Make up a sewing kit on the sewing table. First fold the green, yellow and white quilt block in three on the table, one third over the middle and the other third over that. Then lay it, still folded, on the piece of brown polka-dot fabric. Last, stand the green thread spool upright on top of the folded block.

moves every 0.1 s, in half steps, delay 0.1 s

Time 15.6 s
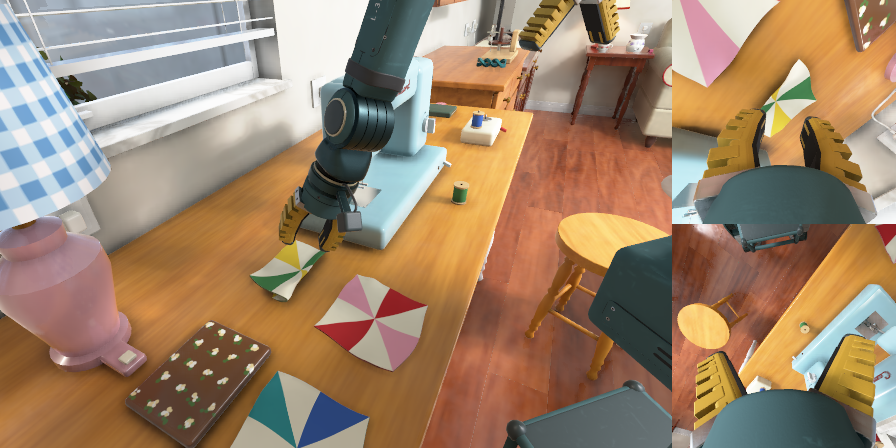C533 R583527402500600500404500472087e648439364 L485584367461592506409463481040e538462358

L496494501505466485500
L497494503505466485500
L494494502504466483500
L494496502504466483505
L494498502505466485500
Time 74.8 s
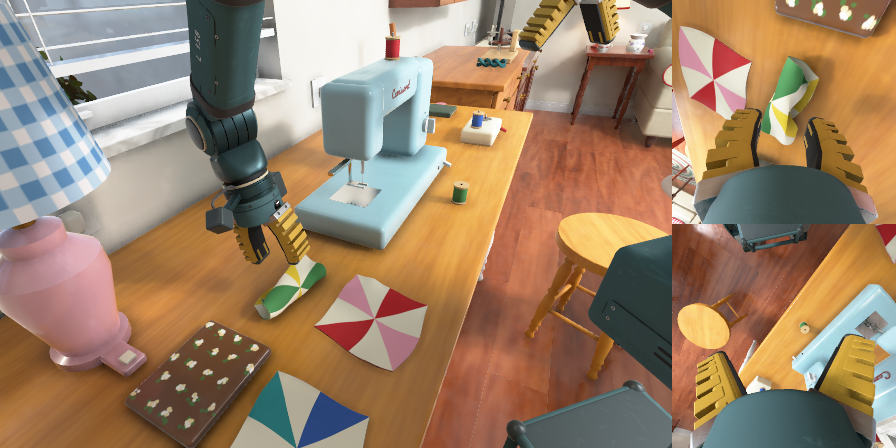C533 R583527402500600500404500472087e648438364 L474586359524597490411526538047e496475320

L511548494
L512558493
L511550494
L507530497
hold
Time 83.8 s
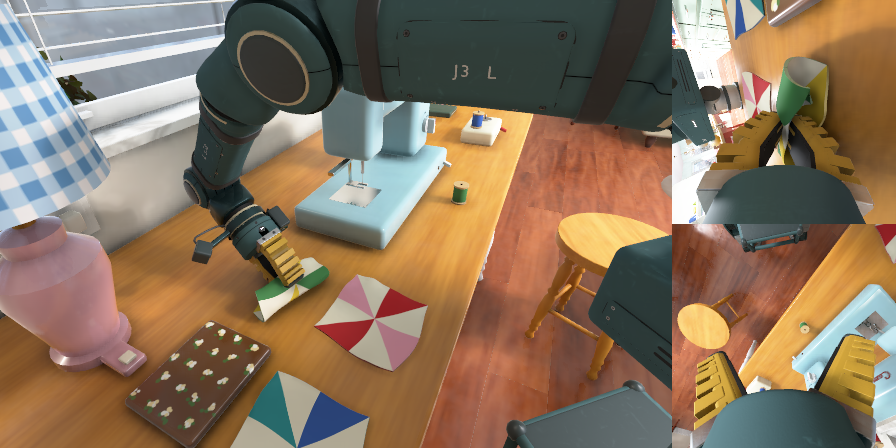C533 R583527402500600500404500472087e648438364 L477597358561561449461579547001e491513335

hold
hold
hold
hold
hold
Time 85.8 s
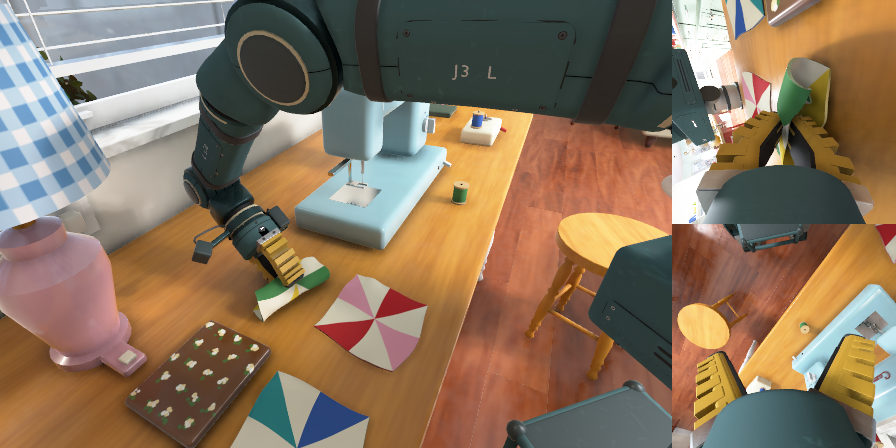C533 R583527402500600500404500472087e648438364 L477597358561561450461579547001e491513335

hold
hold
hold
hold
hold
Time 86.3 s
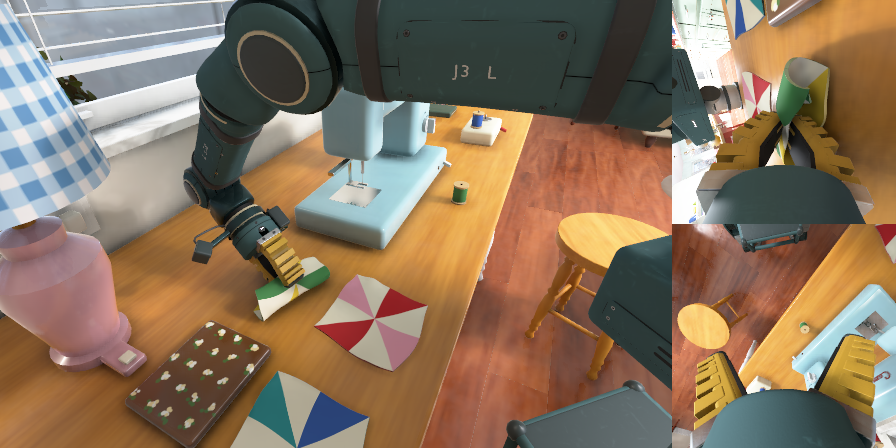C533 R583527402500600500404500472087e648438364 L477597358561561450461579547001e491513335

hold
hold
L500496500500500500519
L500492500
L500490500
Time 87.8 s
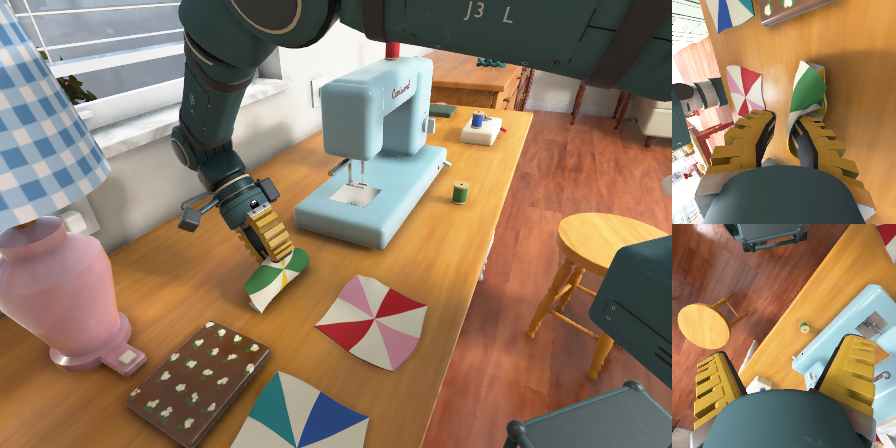C533 R583527402500600500404500472087e648438364 L472589363549578463443562555021e492500332

L500492500497466516507
L501490497498466518500
L501490497499466515503
L501492497499468515500
L502494499497466516500
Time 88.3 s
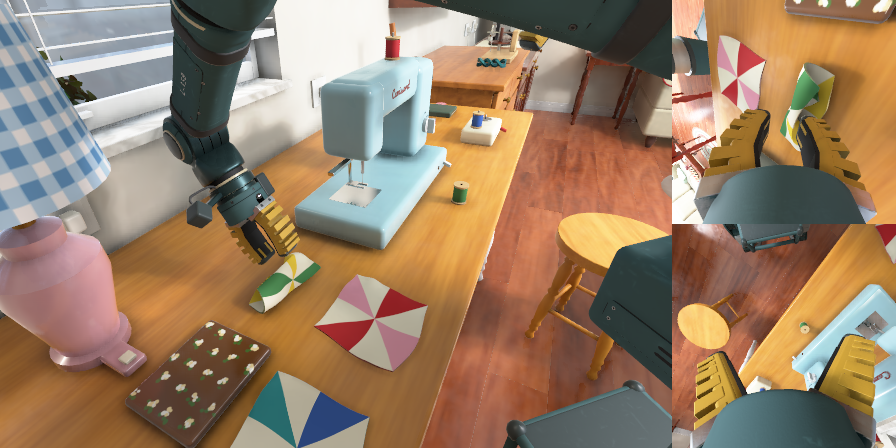C533 R583527402500600500404500472087e648438364 L472587363547585476422553533032e492491327

L504492499497466516500
L505492496497468516505
L505494496497468516500
L503494497497466516500
L503494497497466516500
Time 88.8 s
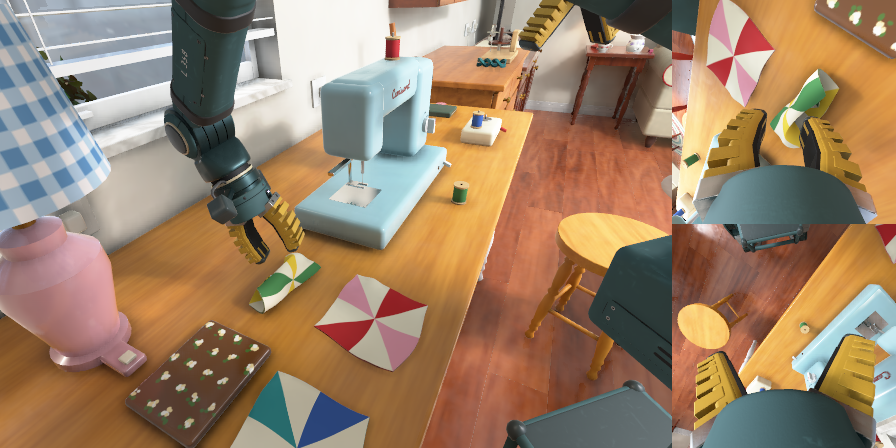C533 R583527402500600500404500472087e648438364 L473585362540591487409541506039e494482324

L505494496497466516504
L505494496497468516500
L504494494498466518500
L506496493498466518500
L507496495497468516505
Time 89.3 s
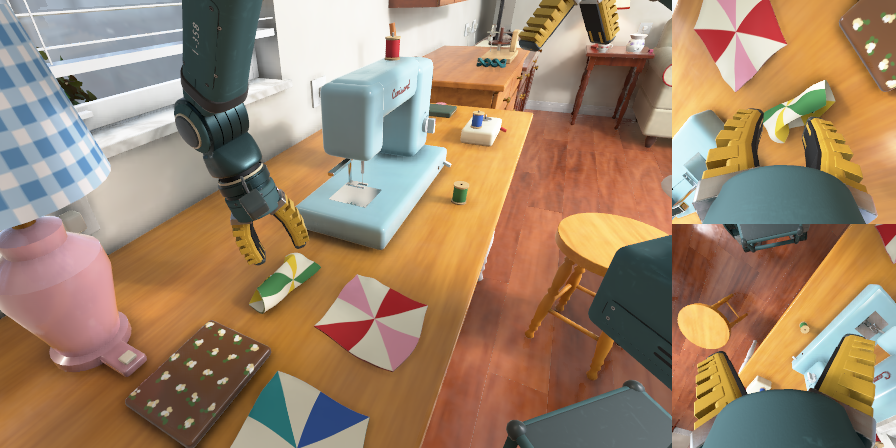C533 R583527402500600500404500472087e648438364 L474584361528596496407526476044e498474323

L505498496497468516500
L505498496497466516500
L506498493497466516500
L506498493497468516505
L506498493497468516500
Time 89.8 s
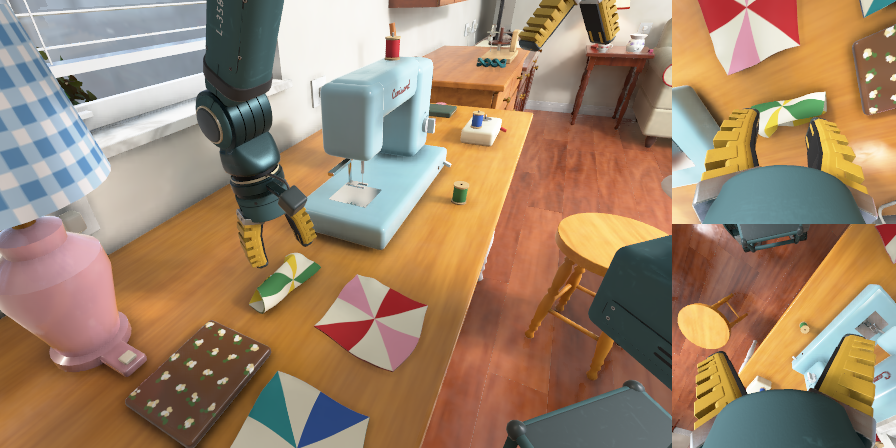C533 R583527402500600500404500472087e648438364 L476583359515599500415513448056e503467324

L505498496497466516500
L507498495497468516500
L507498495497470516500
L503498497499480509500
hold
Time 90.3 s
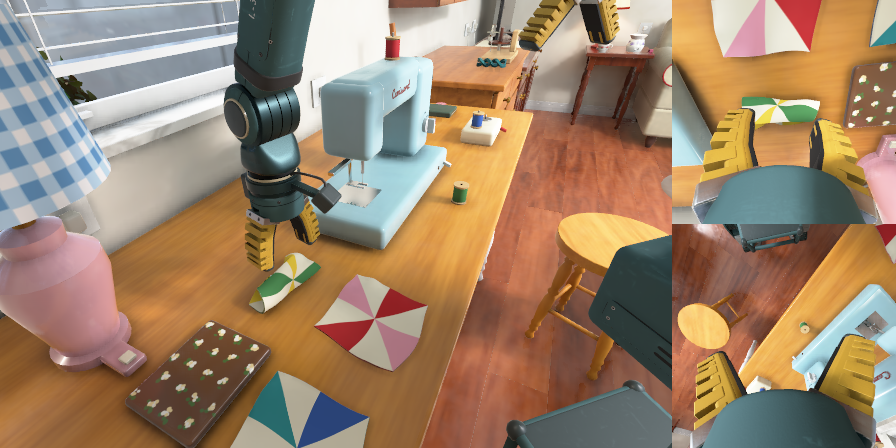C533 R583527402500600500404500472087e648438364 L477583358501600500432501426057e509462328

hold
hold
L500502504499516498500
L498504507499532496500
L497506510500538496500
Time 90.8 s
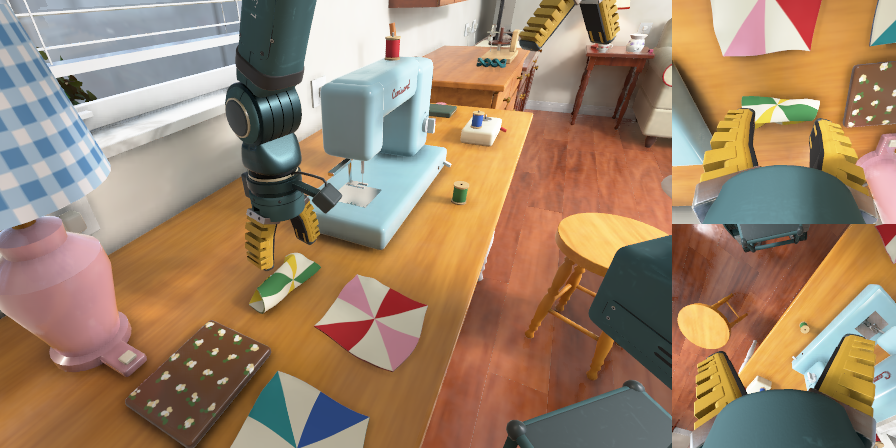C533 R583527402500600500404500472087e648438364 L477583359502600500428501431057e509462329

L497506510500538496500
L497504510500540496500
L495504510502538495500
L495504510502538495500
L495506510500538496500
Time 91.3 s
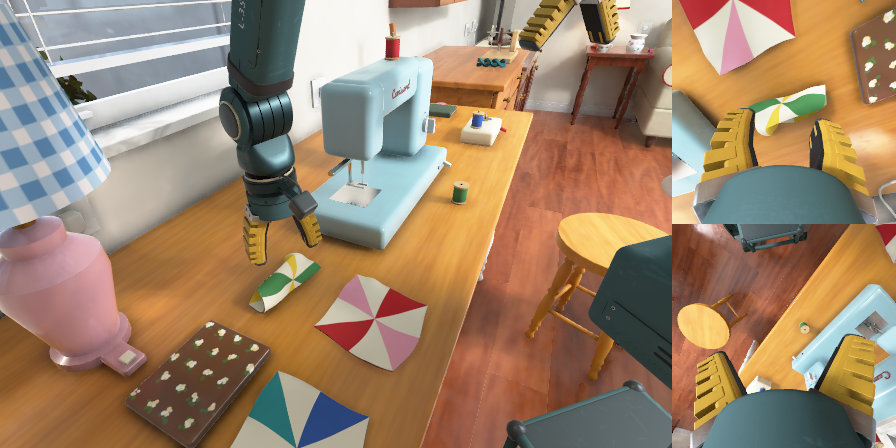C533 R583527402500600500404500472087e648438364 L476584361506600500409505459057e506465327

L497506510500538496500
L497504510502538495500
L497504510500538494500
L495504510500538496500
L497506510500536496500
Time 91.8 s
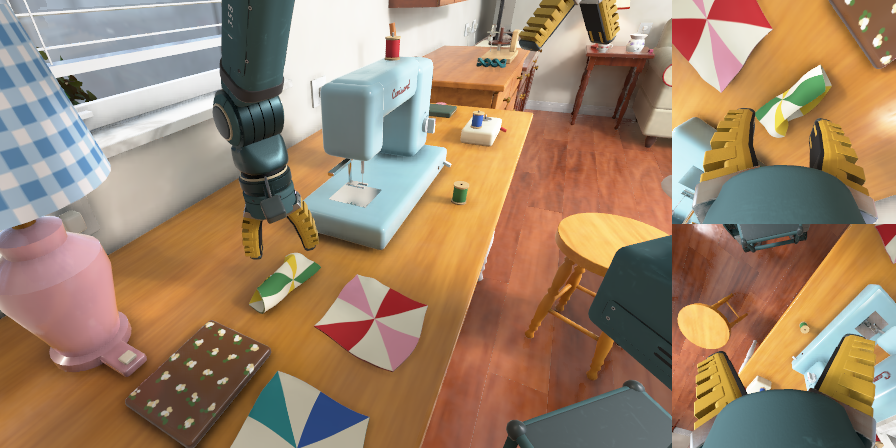C533 R583527402500600500404500472087e648438364 L475585364510599497401510493057e502469326

L497506510502538495500
L497504510502538495500
L495504510500538496500
L497504510500538496500
L497508508500536496500
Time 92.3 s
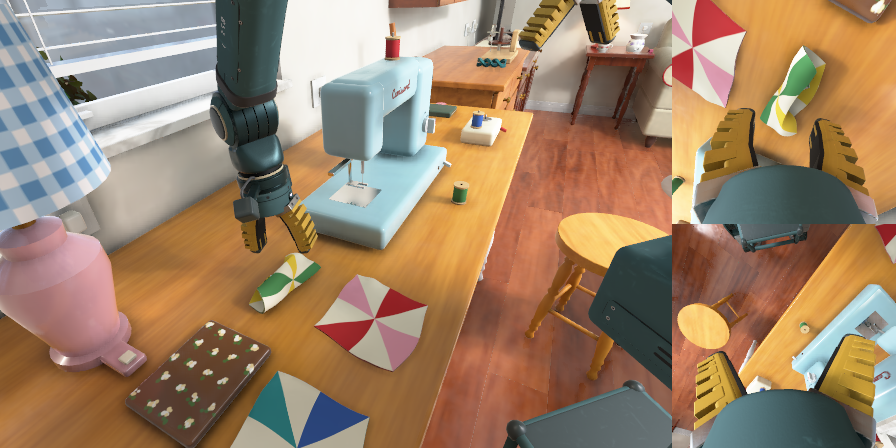C533 R583527402500600500404500472087e648438364 L475587366513599494405514527057e500473325

L498508507500534496500e488520496
L498512507500530496500
L502526506501518497500
L503542503
L504548500500502500500
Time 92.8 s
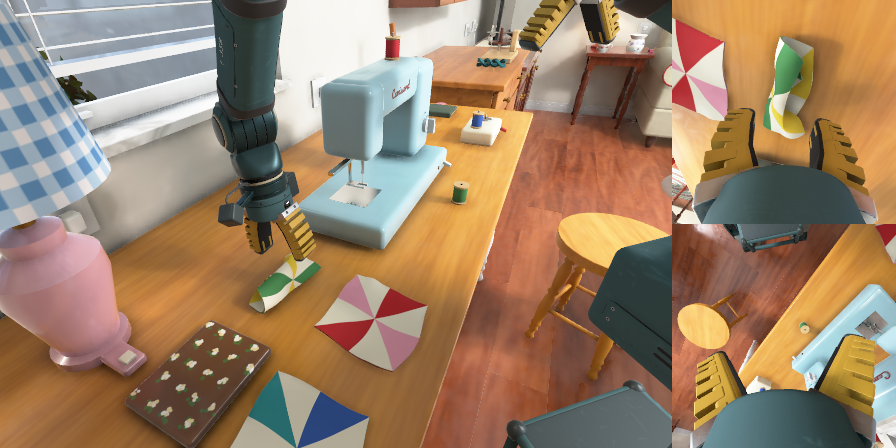C533 R583527402500600500404500472087e648439364 L474591368514599492415517549057e497478325

L506544498
L504526499
hold
hold
L502500499500500500460
L500500500500500500460
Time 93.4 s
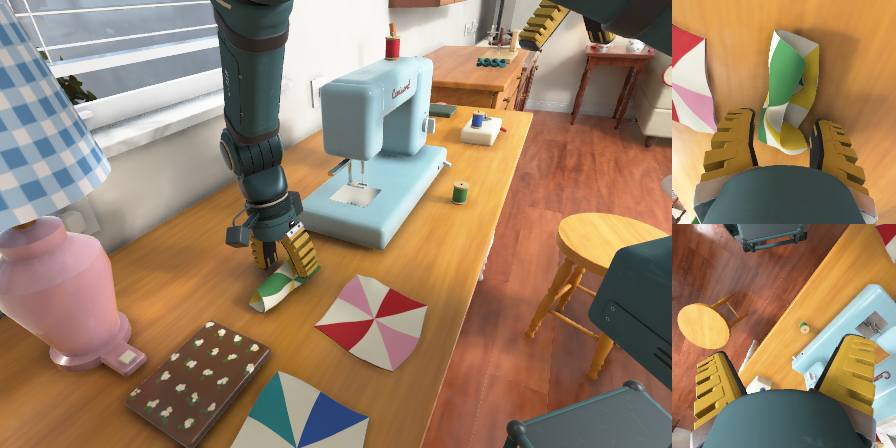C533 R583527402500600500404500472087e648439364 L475598368514599491415517550057e495484328

L500500500500500500460
L500500500500500500460
L500500500500500500468
L500500500
hold
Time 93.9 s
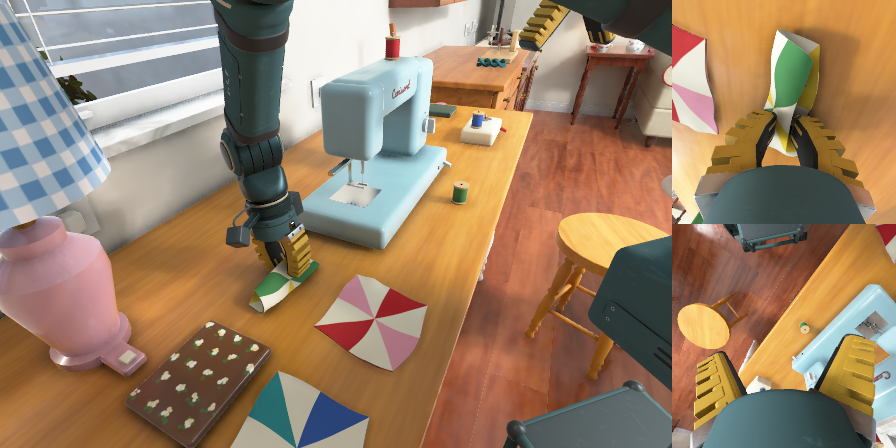C533 R583527402500600500404500472087e648439364 L475598368514599491415517550019e495483328

hold
hold
hold
hold
hold
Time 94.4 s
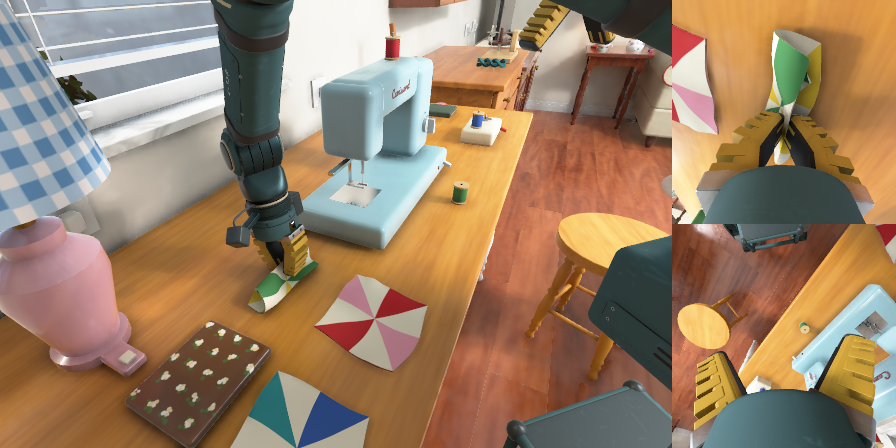C533 R583527402500600500404500472087e648439364 L475598368514599491415517550001e495483328

hold
hold
hold
hold
hold
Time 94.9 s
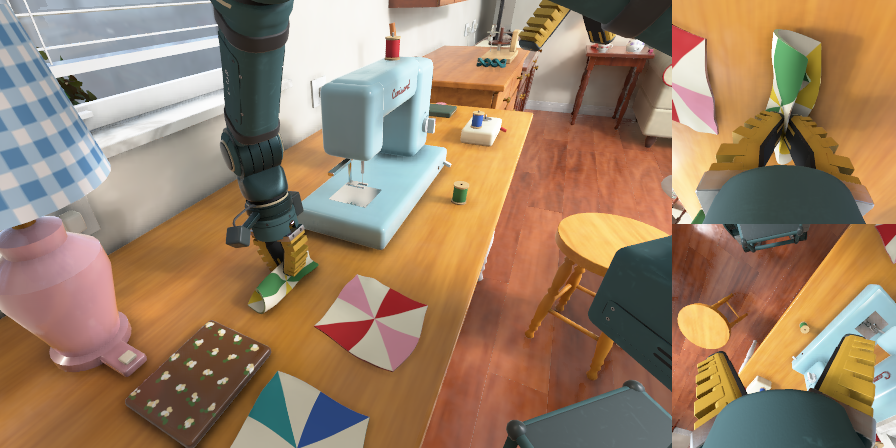C533 R583527402500600500404500472087e648439364 L475598368514599491415517550001e495483328

hold
hold
hold
hold
hold
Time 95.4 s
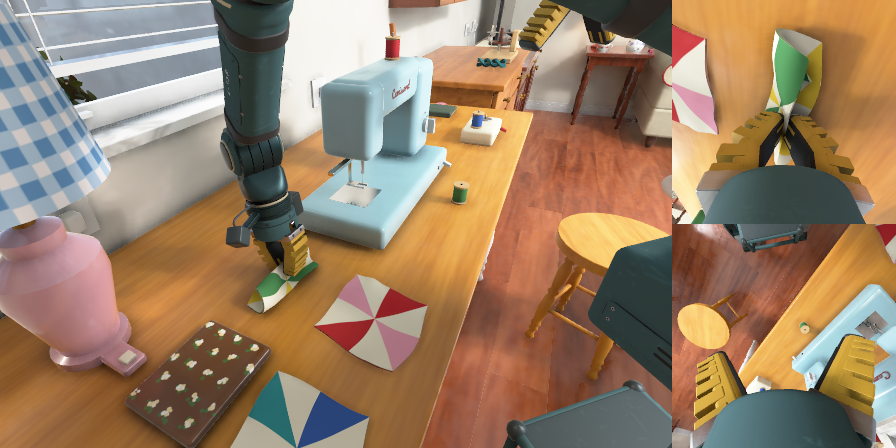C533 R583527402500600500404500472087e648439364 L475598368514599491415517550001e495483328

hold
hold
hold
hold
hold
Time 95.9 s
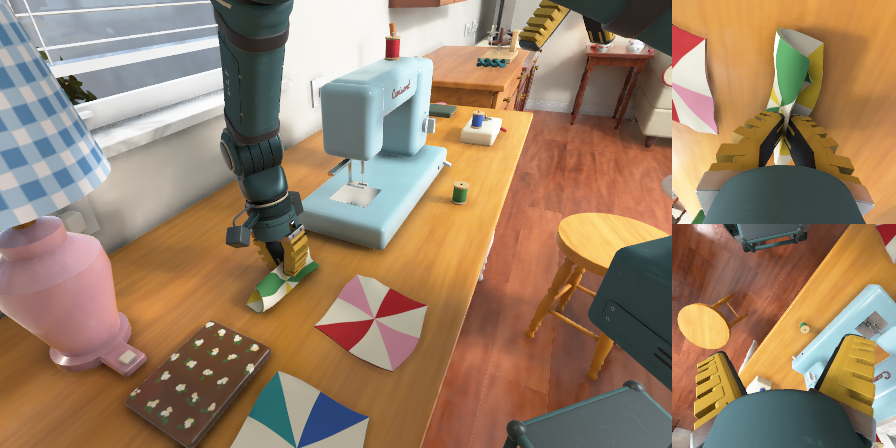C533 R583527402500600500404500472087e648439364 L475598368514599491415517550001e495483328

hold
hold
hold
hold
hold
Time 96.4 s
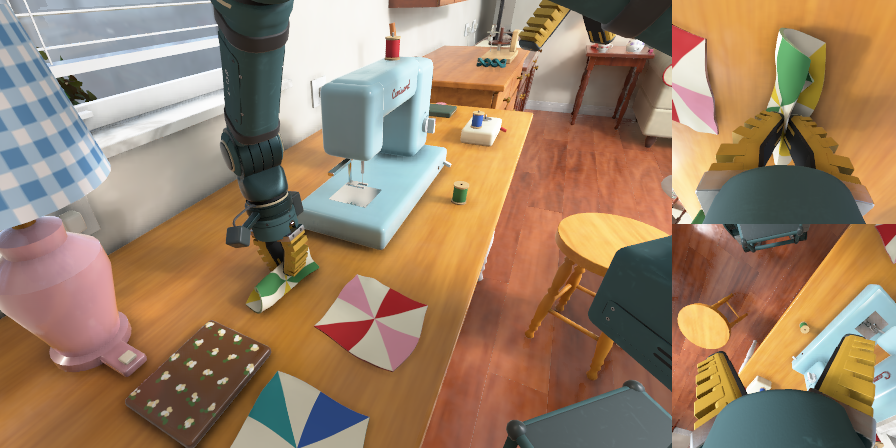C533 R583527402500600500404500472087e648439364 L475598368514599491415517550001e495483328

hold
hold
hold
hold
hold
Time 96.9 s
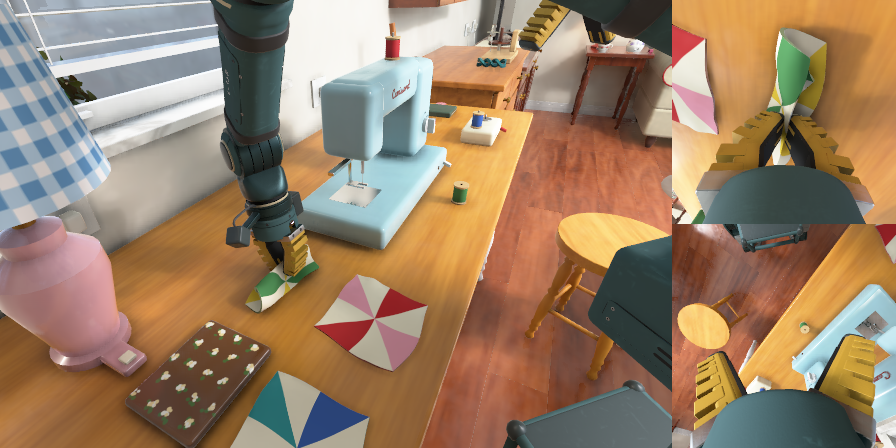C533 R583527402500600500404500472087e648439364 L475598368514599491415517550001e495483328

hold
hold
hold
hold
hold
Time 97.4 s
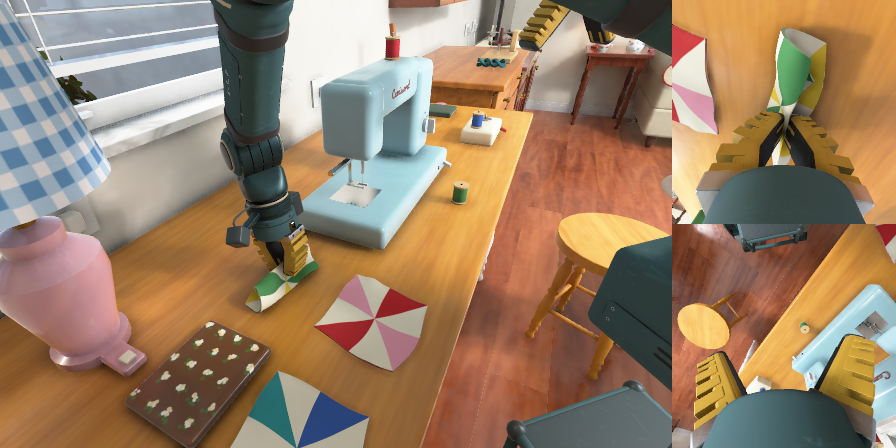C533 R583527402500600500404500472087e648439364 L475598368514599491415517550001e495483328

hold
L502496499497500493500
L501490497492502484500
L501488497487504477500
L503488497485504471500
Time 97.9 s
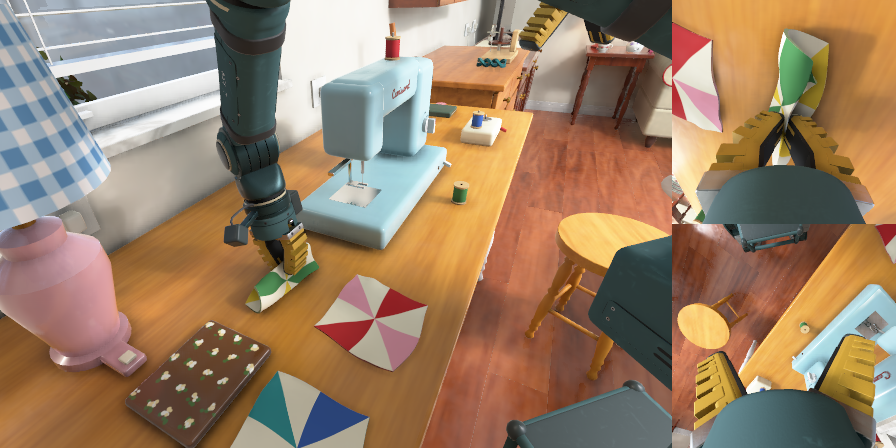C533 R583527402500600500404500472087e648439364 L475597367520597489416523550001e494485327

L507490495484504468500
L506492493484504468500
L507494495484504468500
L503498497484504468500
L502502499484504468500
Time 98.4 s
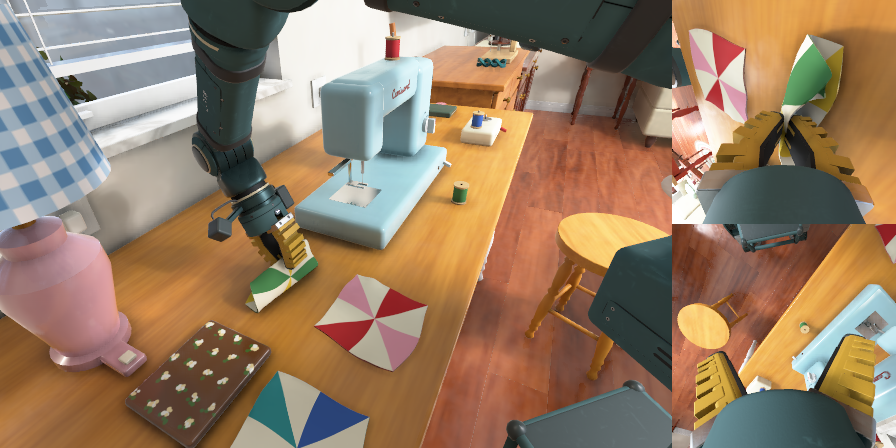C533 R583527402500600500404500472087e648439364 L477595366544586475428551548001e492495329

L498506501484504468500
L495510504484504470500
L491512505485504471500
L490512508488504479500
L490510508492504484500
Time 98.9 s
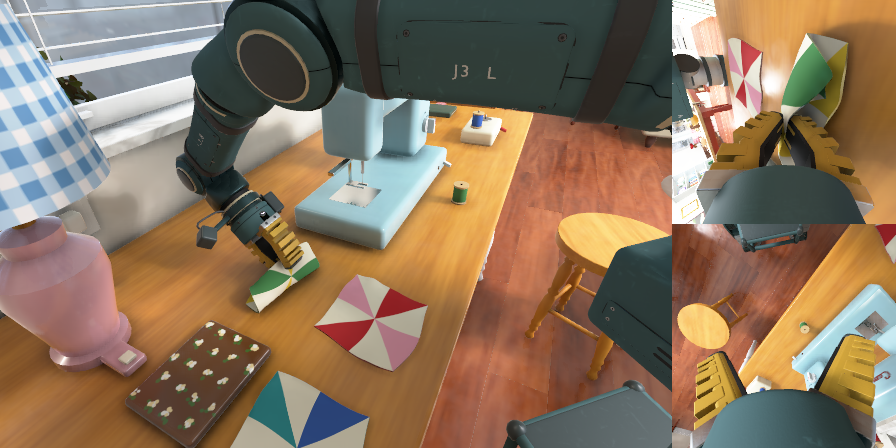C533 R583527402500600500404500472087e648439364 L476596367565566462447575541001e492515335

L492506507495502491500
L494506507
L495504504
hold
hold
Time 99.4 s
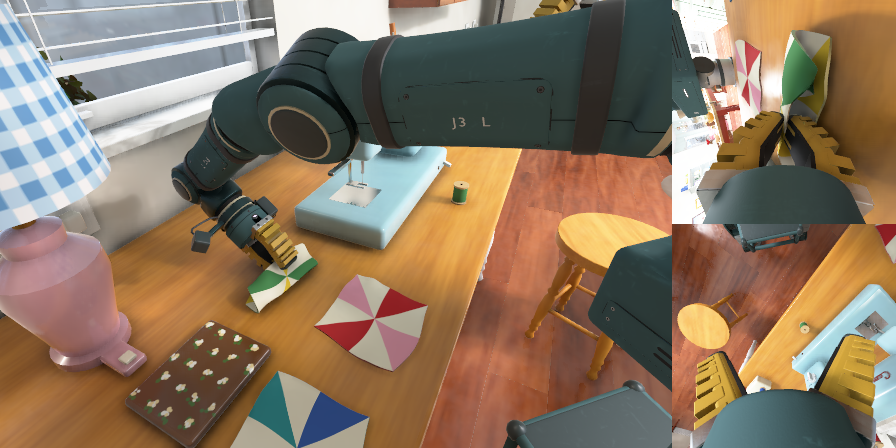C533 R583527402500600500404500472087e648439364 L474598369569560458454580538001e494527339

L500500500
hold
hold
hold
hold
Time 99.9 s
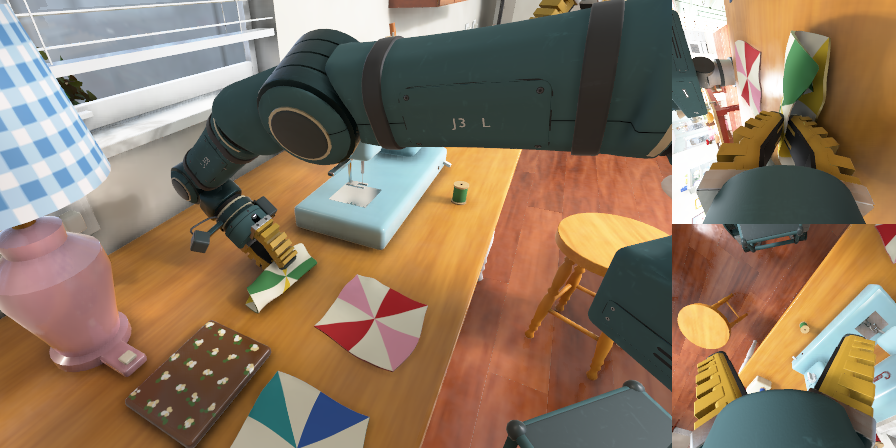C533 R583527402500600500404500472087e648439364 L473598369569560458454580538001e494527339

hold
hold
hold
hold
hold
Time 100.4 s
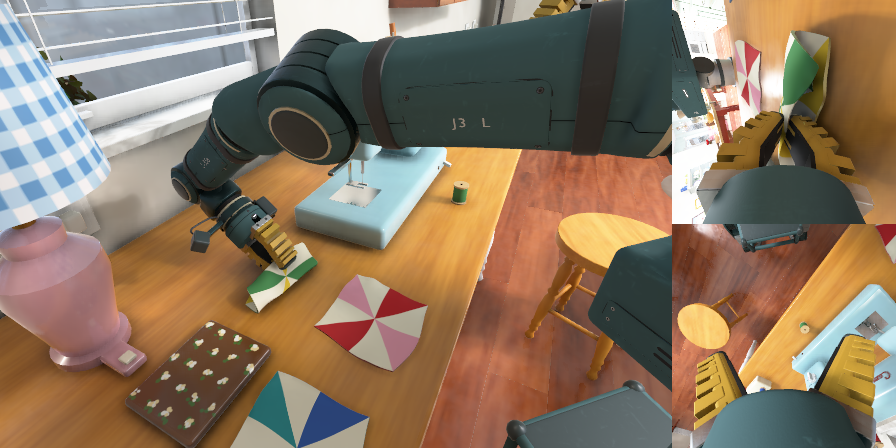C533 R583527402500600500404500472087e648439364 L474598369569560458454580538001e494527339

hold
hold
hold
hold
hold
